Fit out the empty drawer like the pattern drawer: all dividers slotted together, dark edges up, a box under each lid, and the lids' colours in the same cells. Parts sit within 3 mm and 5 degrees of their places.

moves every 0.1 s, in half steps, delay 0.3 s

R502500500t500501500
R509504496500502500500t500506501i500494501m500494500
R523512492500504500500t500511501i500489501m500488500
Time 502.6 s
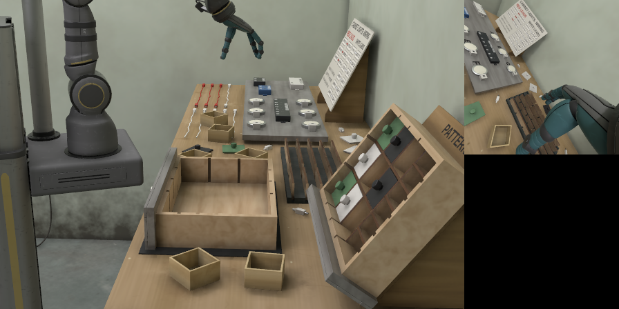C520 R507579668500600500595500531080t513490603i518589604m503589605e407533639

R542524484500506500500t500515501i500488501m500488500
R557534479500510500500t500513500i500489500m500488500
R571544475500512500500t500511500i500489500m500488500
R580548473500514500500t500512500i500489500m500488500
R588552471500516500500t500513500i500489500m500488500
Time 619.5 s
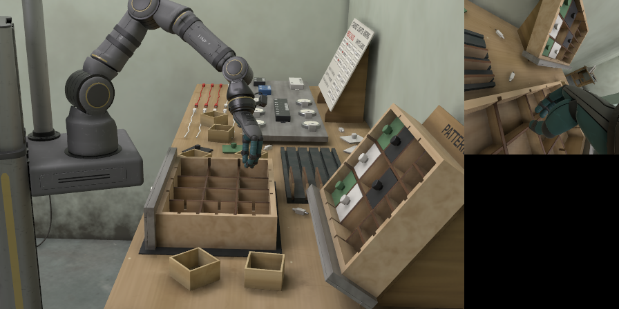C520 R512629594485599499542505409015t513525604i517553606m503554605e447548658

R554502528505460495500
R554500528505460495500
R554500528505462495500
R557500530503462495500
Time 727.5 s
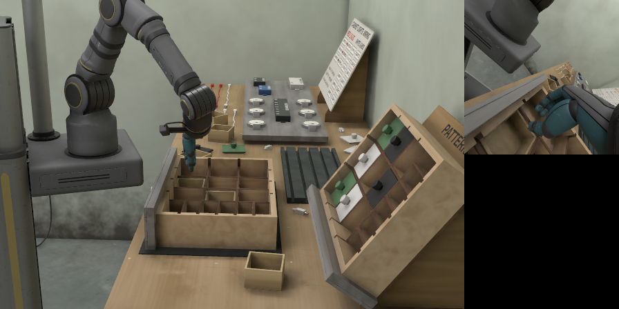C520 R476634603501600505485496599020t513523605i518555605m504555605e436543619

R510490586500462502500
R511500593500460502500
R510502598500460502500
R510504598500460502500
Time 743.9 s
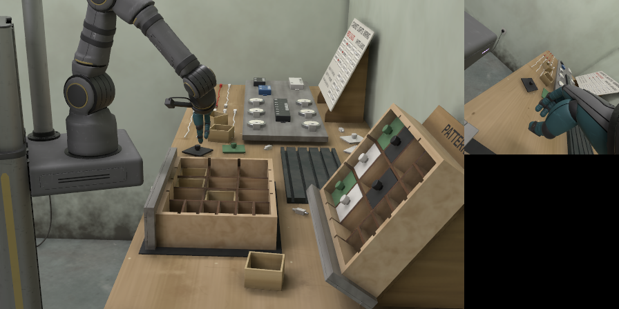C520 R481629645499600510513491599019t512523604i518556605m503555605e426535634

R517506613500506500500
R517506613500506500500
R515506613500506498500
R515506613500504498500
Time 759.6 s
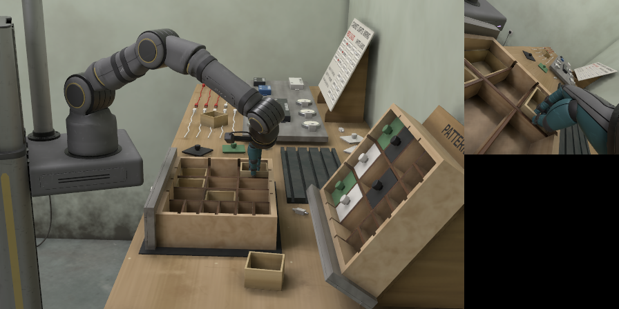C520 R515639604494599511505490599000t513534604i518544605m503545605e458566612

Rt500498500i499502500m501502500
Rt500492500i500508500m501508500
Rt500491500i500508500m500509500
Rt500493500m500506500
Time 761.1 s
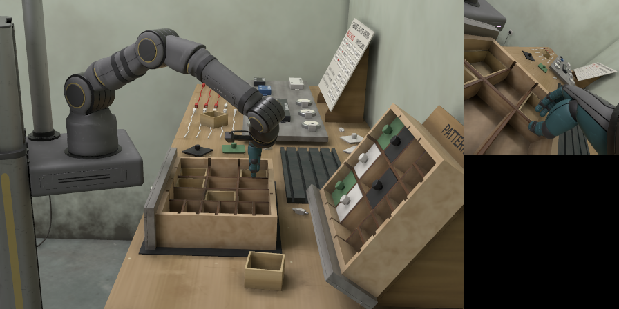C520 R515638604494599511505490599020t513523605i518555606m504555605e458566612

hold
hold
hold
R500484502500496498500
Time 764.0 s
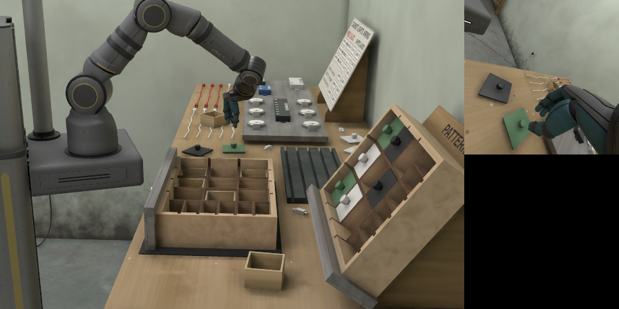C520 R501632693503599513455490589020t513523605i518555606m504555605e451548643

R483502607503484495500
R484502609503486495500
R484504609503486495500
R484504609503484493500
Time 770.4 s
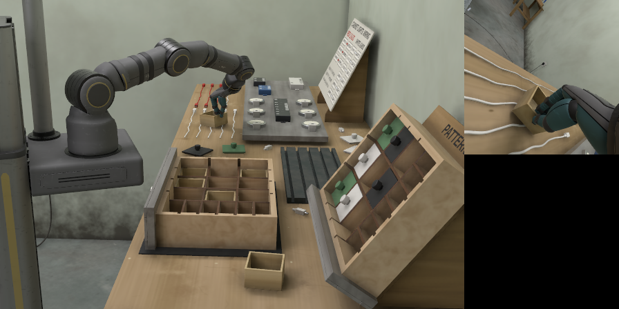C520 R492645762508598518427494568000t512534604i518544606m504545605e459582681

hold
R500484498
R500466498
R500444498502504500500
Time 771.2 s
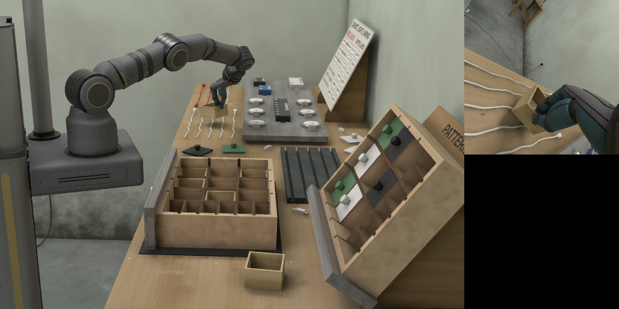C520 R492636762508598518427493568000t512534604i518544606m504545605e458579680

R500456427502514502500e481410441
R501480406502516502500
R501490398500516502500
R503496398500516502500
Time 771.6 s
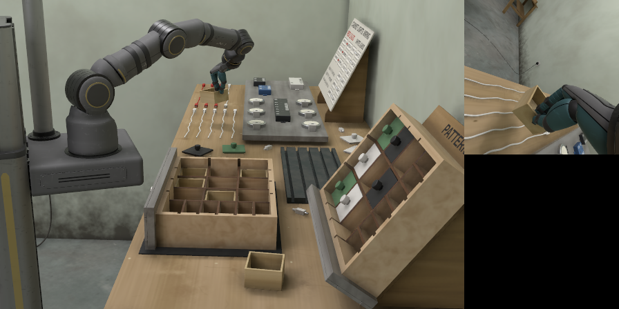C520 R492623758509598518432493573000t512534604i518544606m504545605e456569676

R503498398500516502500
R503498398500516502500
R501498398500514502500
R503498398500514502500
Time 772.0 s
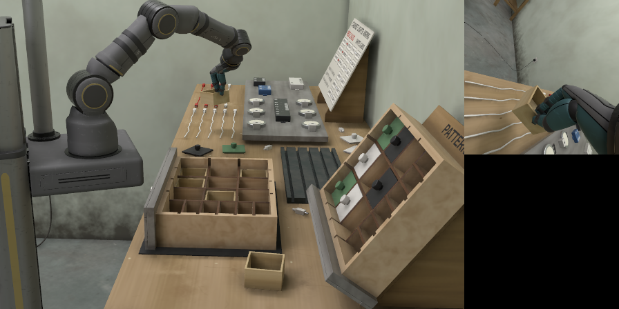C520 R492622741510598518439492579000t512534604i518544606m504545605e452555664

R503498396500514502500
R503498396500516502500
R503500398500516502500
R503500398500516502500
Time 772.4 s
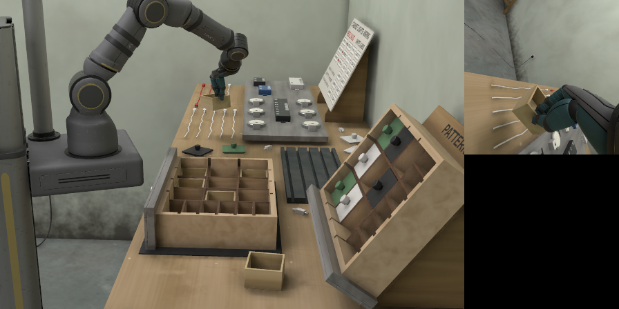C520 R493621724511598518446490584000t512534604i518544606m504545605e447547654

R503500400500516502500
R503498398500516502500
R503498398500516502500
R503500398500516502500
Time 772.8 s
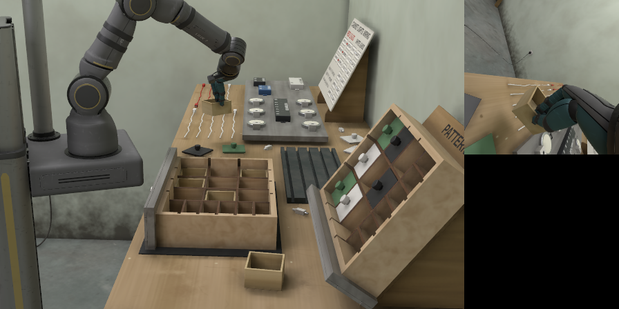C520 R493621706512598518455489589000t512534604i518544606m504545605e440541647

R501500398500514502500
R501500398500514502500
R501500398500516502500
R503500400500516502500
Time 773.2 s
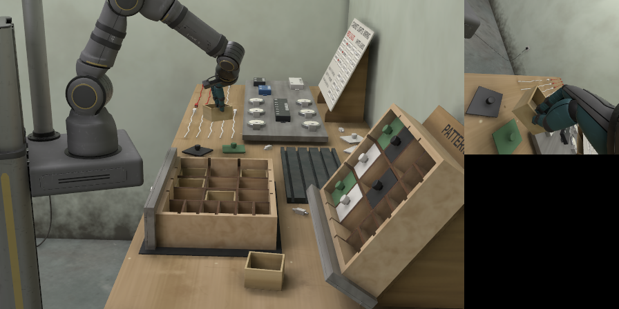C520 R493621688514598517464489593000t512534604i518544606m504545605e435538642

R503500400500516502500
R505498399500516502500m501485491
R503498400500516502500
R504500402500516502500
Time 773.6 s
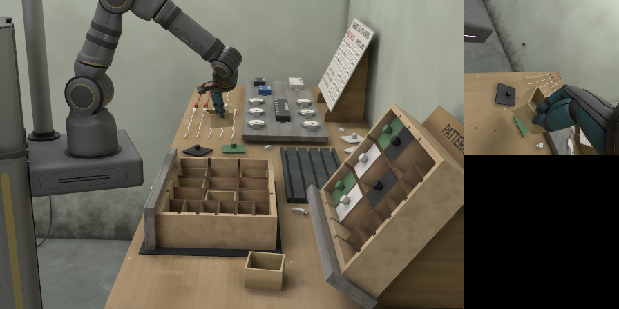C520 R494621671514598517473488595000t512534604i518544606m504545605e431537639

R504502402500514502500
R503502400502516502500
R503500400502516502500
R501502398500516502500
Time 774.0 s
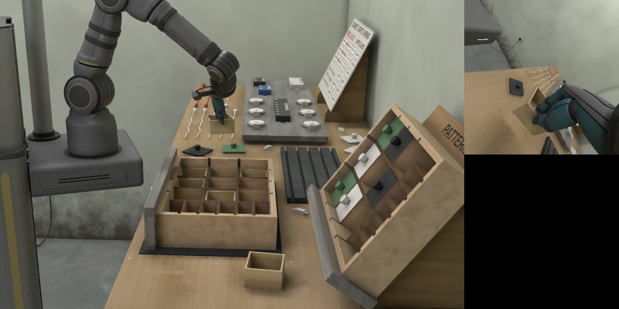C520 R494621654515598516482487597000t512534604i518544606m502545605e430537635

R501502398500516500500
R502502400500516500500
R503498400500516500500
R503498400500516502500
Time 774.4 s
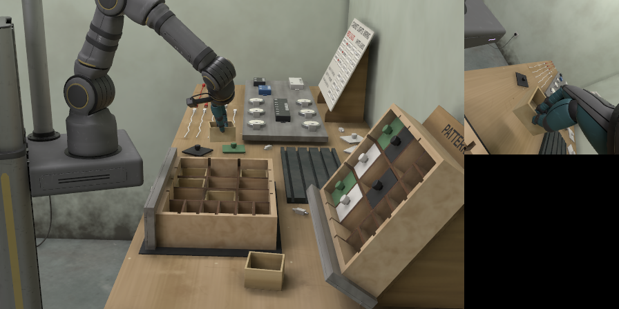C520 R495622636516598516491486599000t512534604i518544606m502545605e432538631

R502498400500516502500
R503502406500514502500
R503508416500512502500
R503518440500510500500
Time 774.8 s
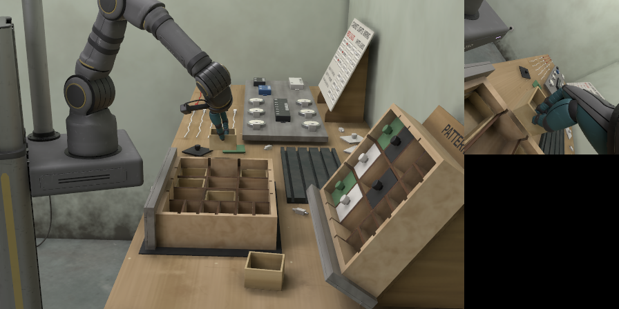C520 R495621619517597515501485599000t512534604i518544606m502545605e434540626

R501526463500506500500
R501520484t508536476i497471481
hold
hold
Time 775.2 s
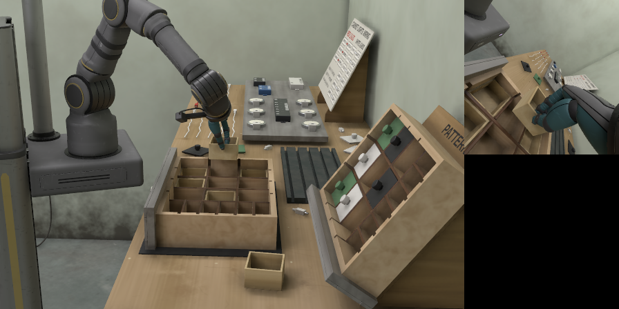C520 R495623606517598514508484598000t512534604i518544606m502545605e438544620

R500500502
hold
hold
hold
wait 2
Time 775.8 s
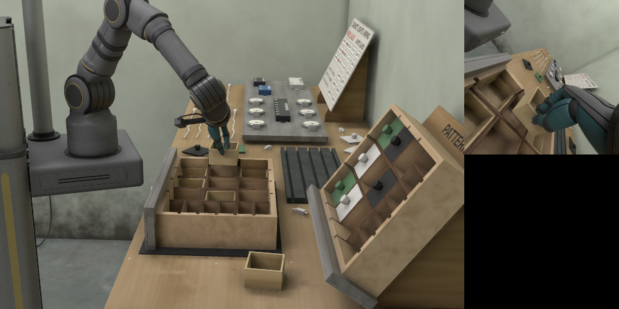C520 R495625604517598514508485598000t513534604i518543606m502545605e439545619

R500500502
hold
hold
R502500502
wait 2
R502502502502498500500
R502506502502492502500
R502508502504490501500
R502506502502492502500
hold
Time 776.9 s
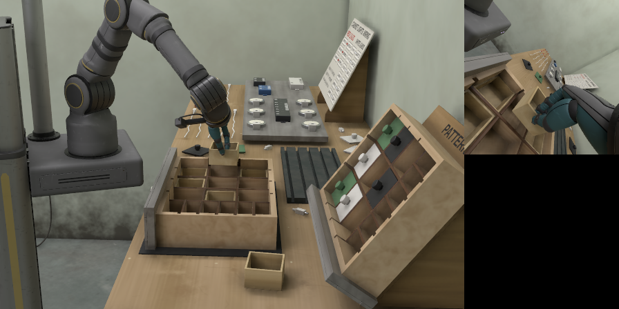C520 R495626605517597514508484598000t513534604i518543606m502545605e439545619

R500502500
R500504500
hold
R502506500
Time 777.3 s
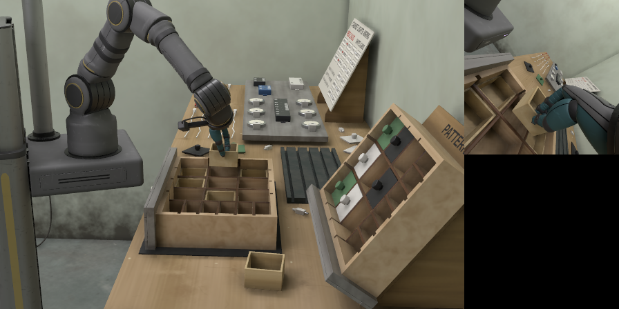C520 R496627605516597516504483598000t513534604i518543606m502545605e441546618

R502508500
R502510500t507536476i497471481m502485490
R500512502
R500512502
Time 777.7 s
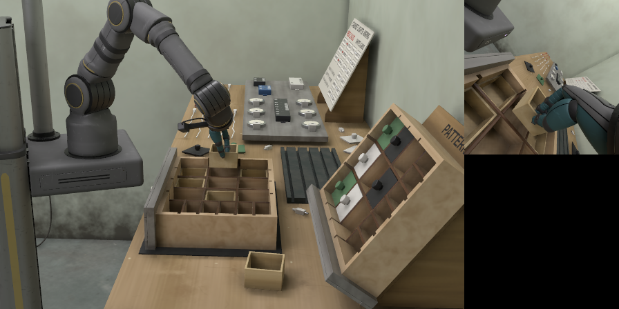C520 R495628605516597516504483598000t513534604i518543606m502545605e441546617

R500514502
R500512502
R500512502
R500512502
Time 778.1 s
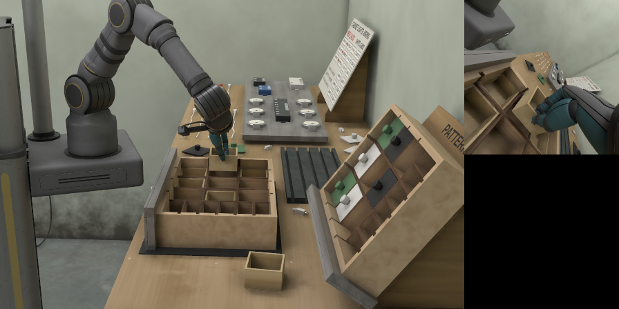C520 R496630605516597516504483598000t513534604i518543606m504545605e442547617

R500510502
R500510502
R500510502
R500510502
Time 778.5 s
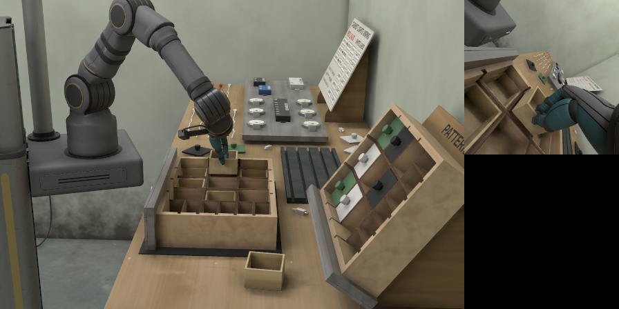C520 R496632605516597516504483598000t513534604i518543606m504545605e442548616

R500510502
R500508502
hold
hold
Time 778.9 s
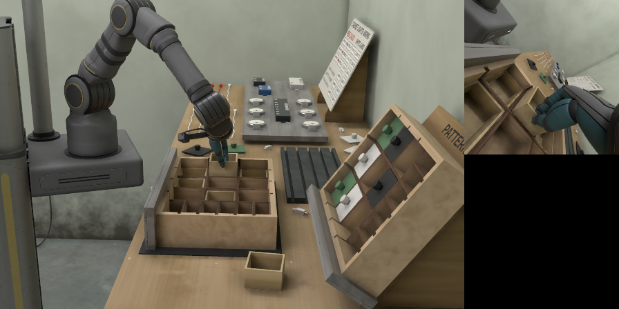C520 R495634605516597516504483598000t513534604i518543606m504544605e443548616

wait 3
R502502502
R502506502498500502500
R504510501
R502512502
R502514502500500502500
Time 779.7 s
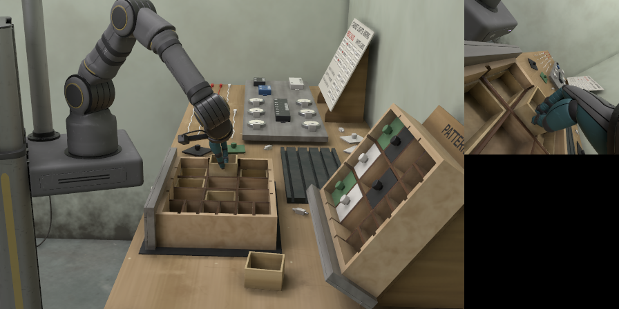C520 R495635605516597516504483598000t513534604i518543606m504544604e443549616

R500516500
R502514500
R500510500
R500508502
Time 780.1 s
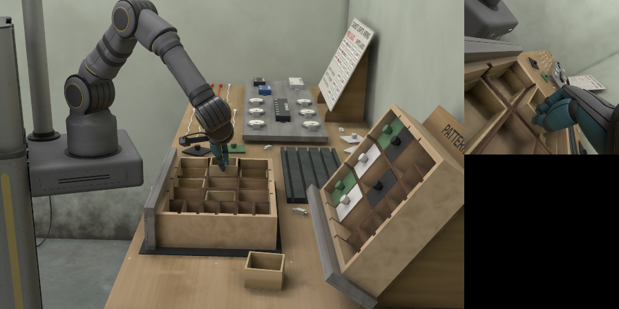C520 R496636605515598516504484599000t513534604i518543606m504544604e444549615

R500506502
R502506502
hold
hold
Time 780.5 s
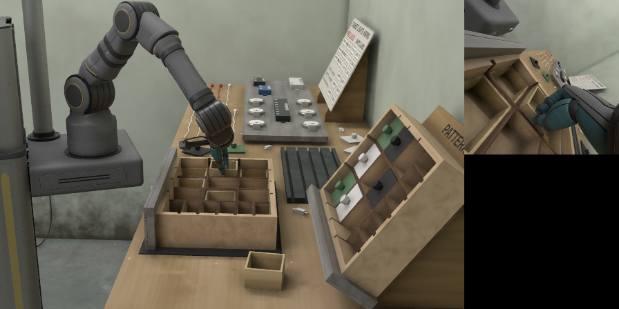C520 R496639605514598516504483599000t513534604i518543606m504544604e445550615

hold
Rt505529484i497477487m500489493
Rt501511496i499492497m500496498
Rt500499500i500501500m501500500
Rt500499500i500501500m501501500
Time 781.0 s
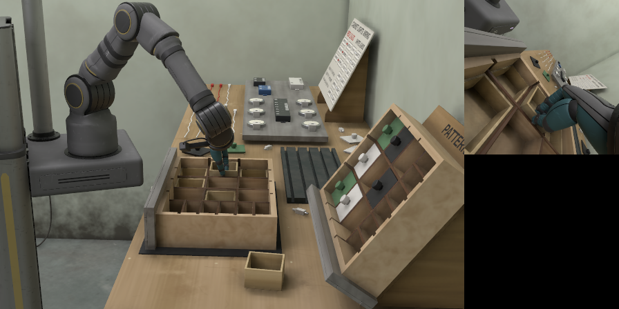C520 R496639605514598516504483599000t513534604i518543606m504544604e445551615

Rt500499500i500502500m501502500
R500500500t500499499i500502499m500502499
Rt500496499i500507499m500506499
Rt500491499i500510499m500509500
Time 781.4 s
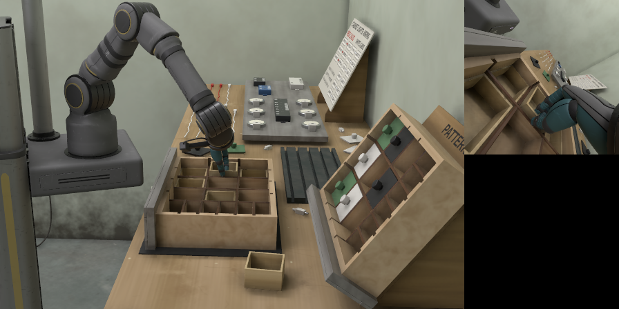C520 R496639605514598516504483599002t513531604i518545606m504546605e445551615

Rt500492500i500509500m499507501
Rt500495501
hold
hold
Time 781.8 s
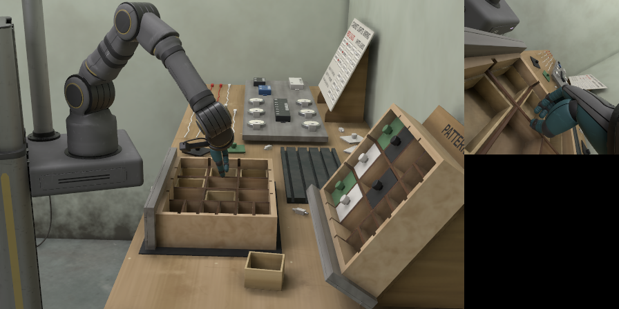C520 R496639605514598516504483599014t513526604i518553605m504553604e445551615

hold
R502492500
R502484500m500501500
R500476502
R500474502
R500480502
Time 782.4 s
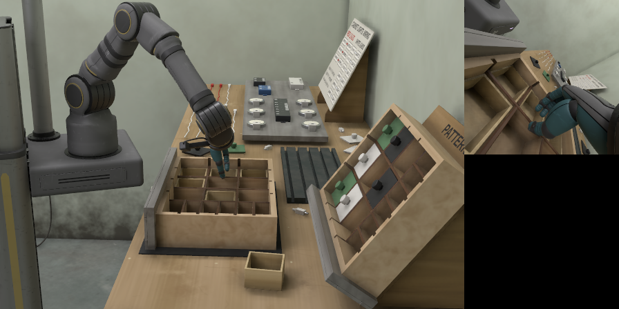C520 R496639605514598516504483599020t513522605i518556605m503555605e445551615

hold
hold
hold
R500486500498506500500
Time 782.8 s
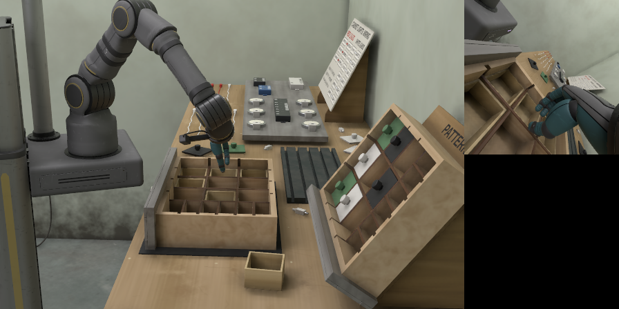C520 R496635605514598516504483599021t513522605i518556605m503556605e444549616

R500474498498512500500
R502464487498522500500
R505468473498528500500
R507476450498534498500
R508488433498538498500
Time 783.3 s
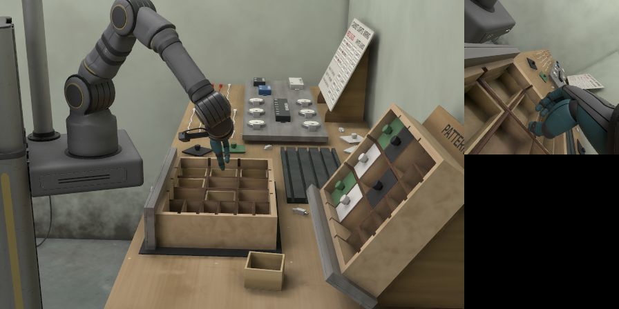C520 R496633605515598515507484598021t513522605i518556605m503556605e443548617

R509494419496540499500
R512500412496542501500
R512502412496542501500
R512502412496542501500
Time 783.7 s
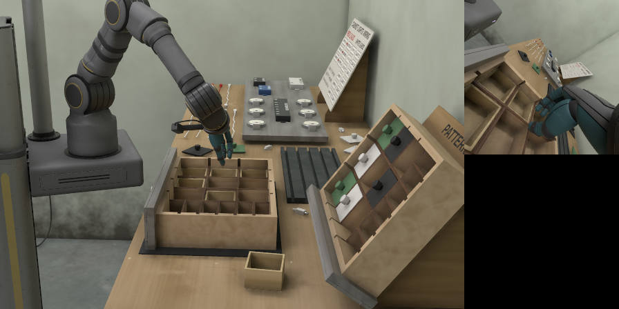C520 R497629598517598511525485596021t513522605i518556605m503556605e440546616

R514502412496542499500
R514502412496540499500
R514502410496540499500
R512500410496542499500e510518480
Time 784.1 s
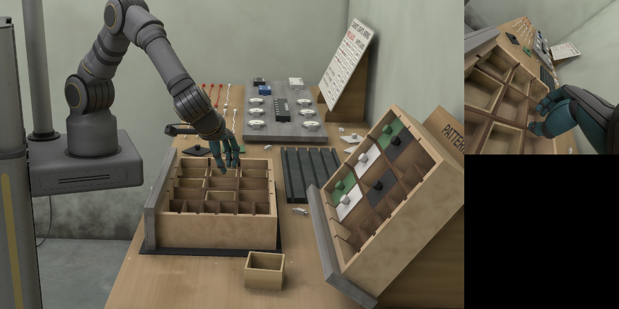C520 R499629583519598504548487587021t513522605i518556605m503556605e440548612

R512502412496542499500
R512502412496542499500
R512500412496540499500
R512498412496540499500
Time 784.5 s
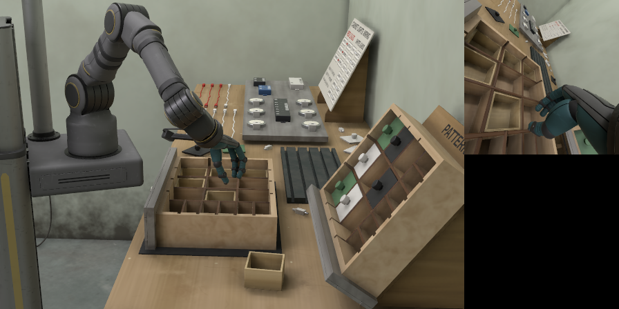C520 R501629567519598498567489573021t513522605i518556605m503556605e441552608

R512498414496542499500
R514500414494542499500
R514502414496542499500
R514502414496542501500
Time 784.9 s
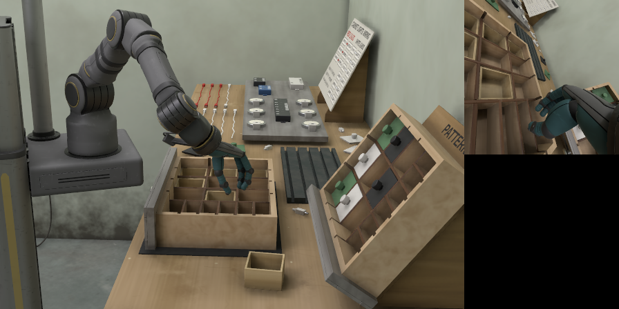C520 R503629552518598491583489555021t513522605i518556605m503556605e442556604

R514502414496542501500
R514500414494542499500
R514500414494540499500
R514500412496540499500
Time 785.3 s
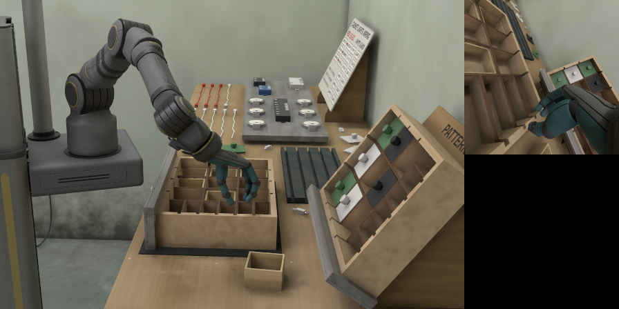C520 R505629536515598485594490533021t513522605i518556605m503556605e444561600

R514502412496542499500
R515508416496542499500
R513526430494534499500
R510546447496526499500
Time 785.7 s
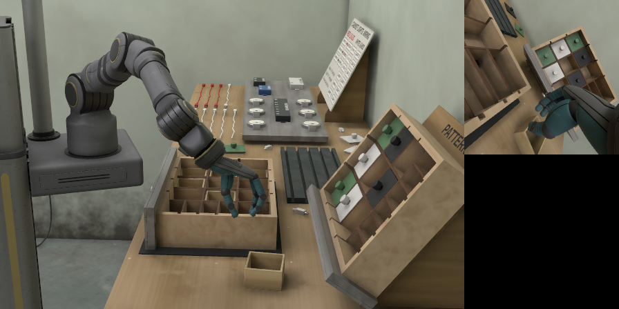C520 R507630521511597480599491510021t513522605i518556605m503556605e445568595

R506556468
R503554485
R501540496498502500500
R500526500
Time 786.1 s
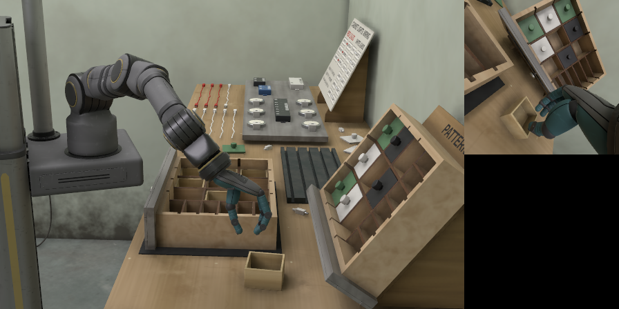C520 R509633508506597476599491489021t513522605i518556605m503556605e446580590

hold
R500506500
hold
hold
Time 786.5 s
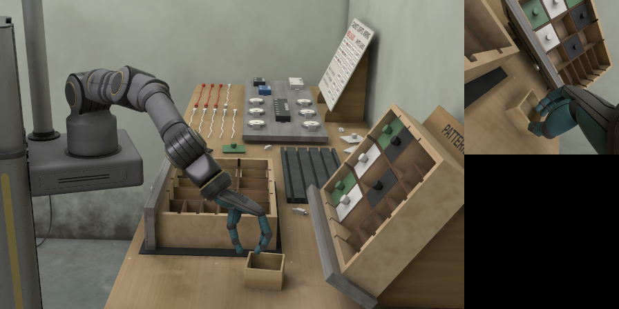C520 R509641506506597475599491486021t513522605i518556605m503556605e446585588

hold
R500506502
R501512504502500500500
R501518504
R500518502
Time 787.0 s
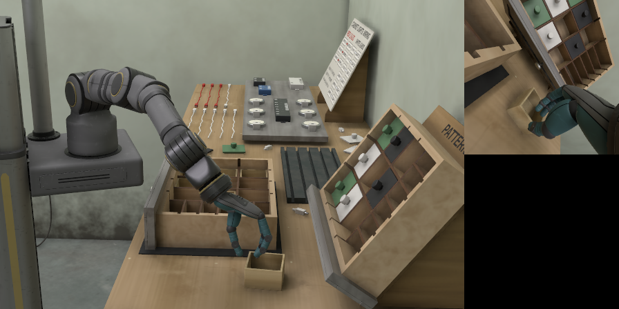C520 R509642506505597475599491486021t513522605i518556605m503556605e446585588

R500520502
R500520502
R500514502
hold
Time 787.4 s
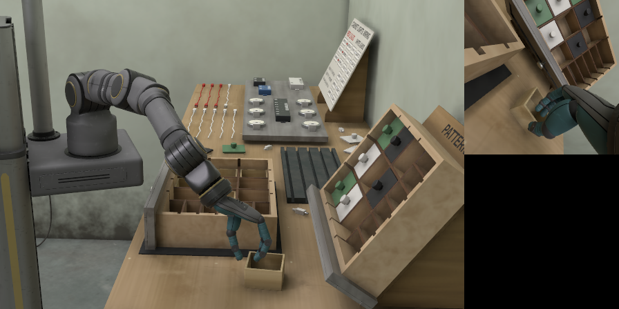C520 R509645506506597476599491486021t513522605i518556605m503556605e446587588

hold
hold
Rt500506500i500496500m500495500
hold
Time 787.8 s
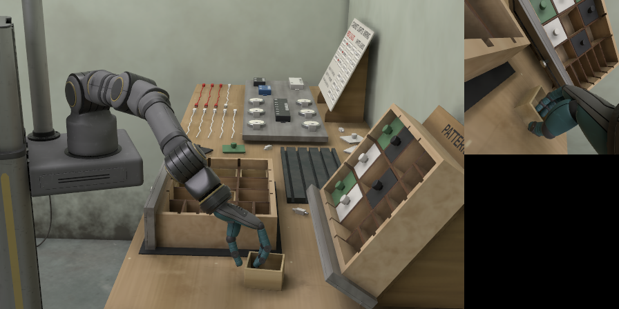C520 R509647506506597476599491486021t513522605i518556605m503556605e446588588

Ri500495500m500495500
Rt500505500i500495500m500495500
Rt500505500i500495500m500495500
Rt500505500i500495500m500495500
Rt500505500i500495500m500495500
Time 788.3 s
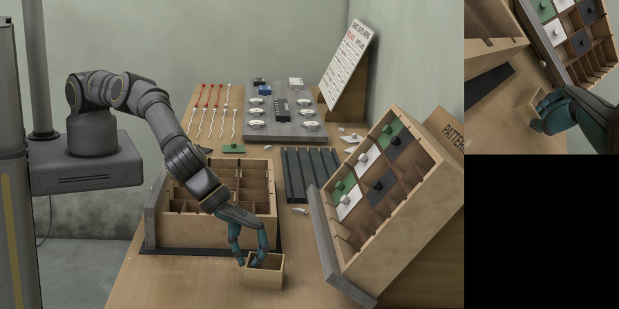C520 R509647506506597476599491486010t513528605i518552605m503551605e446588588

Ri500495500m500495500
Rt500502499i500497500m500499499
Rt502518492i499490495m500495496
Rt504532482i498481489m501490494
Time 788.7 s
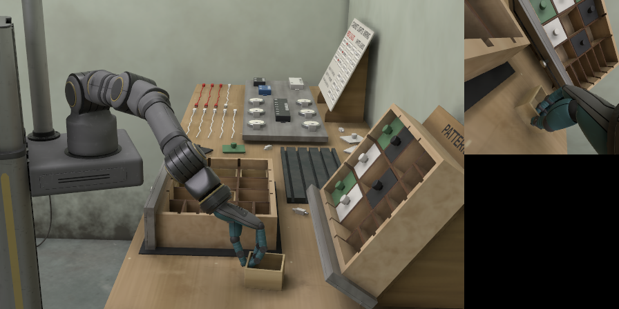C520 R509647506506597476599491486001t513532605i518546606m503546606e446588588

Rt506540473i497475484m501486492
Rt506538474
hold
R500496502i498475484
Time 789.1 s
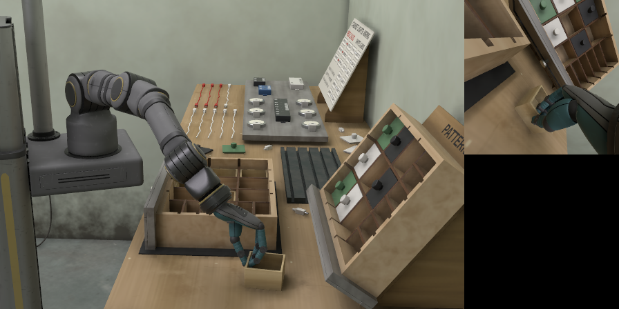C520 R509647506506597476599491486000t513535604i518545605m504545605e446588588

R500490500m501485492
R500482500
R500474500
R500474502
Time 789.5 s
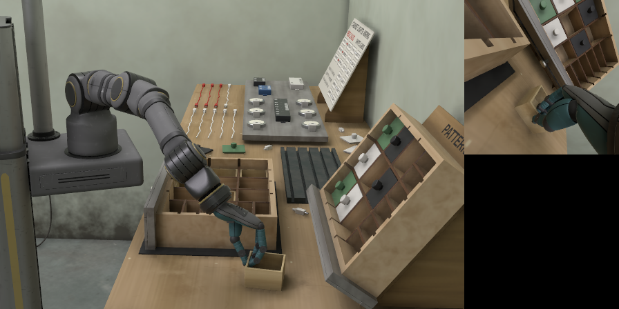C520 R509647506506597476599491486000t513535604i518545605m504545605e446588588

hold
hold
R502496502
hold
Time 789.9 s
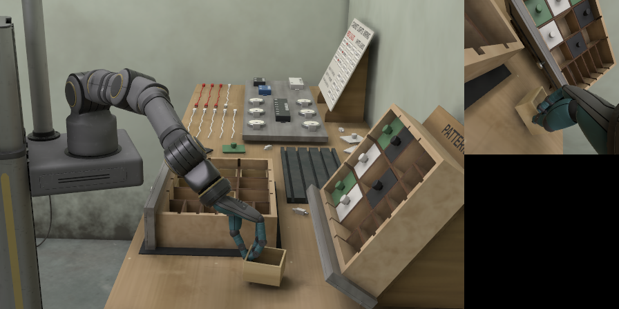C520 R508643506506597476599491486000t513535604i517545605m502545605e446586588

hold
R500484502
R500468500500498500500
R500448500
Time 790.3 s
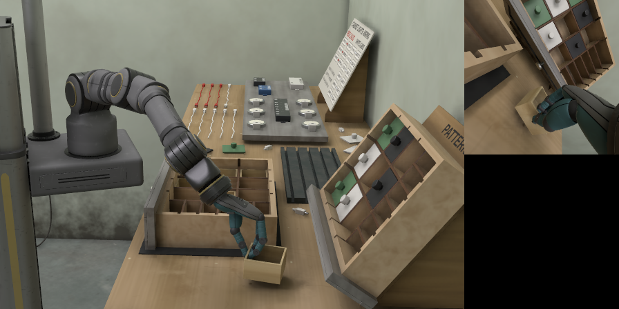C520 R509643506506597476599491486000t513535604i517545605m502545605e446586588

R500434502
R501420504
R500414510500498500500
R498428533t506536475m502486491
